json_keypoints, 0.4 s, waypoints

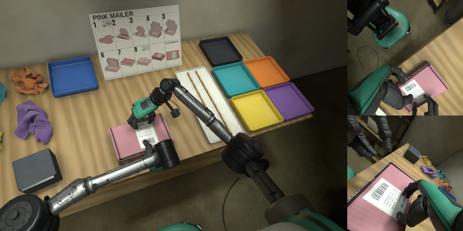R 601 -24 876, 0 1 -100, -4 100 1, 44, tips 15 17 124, 24 76 125, 6 76 125, -10 40 66, -21 39 60. L 462 1 947, 84 2 -55, 55 2 84, 35, tips 15 -22 125, 23 -72 125, 6 -72 125, -10 -40 66, -21 -39 59. Base. Camera 185 103 1654, 45 -29 -84, -35 -93 13
{"right": {"points": [600.7, -24.8, 995.9, 602.2, -56.0, 875.7, 599.4, 8.1, 876.1], "thumb": [15.0, 16.8, 123.9], "index": [23.6, 75.9, 125.2], "middle": [6.4, 76.1, 125.0], "ring": [-9.9, 40.1, 66.0], "little": [-20.9, 39.0, 60.0]}, "left": {"points": [361.4, -1.1, 1012.5, 477.0, 2.0, 970.3, 446.8, 1.0, 923.8], "thumb": [15.4, -21.7, 124.5], "index": [23.3, -72.0, 125.2], "middle": [6.4, -72.2, 125.4], "ring": [-9.6, -40.2, 65.6], "little": [-21.0, -39.0, 59.4]}, "base": [0.0, 0.0, 0.000]}

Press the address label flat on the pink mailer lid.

{"right": {"points": [601.5, -24.3, 991.6, 602.5, -56.4, 871.6, 599.8, 7.9, 871.6], "thumb": [15.0, 17.9, 124.9], "index": [23.5, 76.3, 124.8], "middle": [6.4, 79.0, 126.3], "ring": [-9.9, 39.9, 65.6], "little": [-20.7, 39.1, 60.1]}, "left": {"points": [345.5, 62.9, 1025.3, 476.0, 57.6, 1009.4, 420.4, 59.9, 917.2], "thumb": [15.3, 6.1, 124.7], "index": [23.4, -97.4, 125.3], "middle": [6.4, -99.9, 125.5], "ring": [-9.7, -40.1, 65.2], "little": [-20.9, -39.7, 58.6]}}
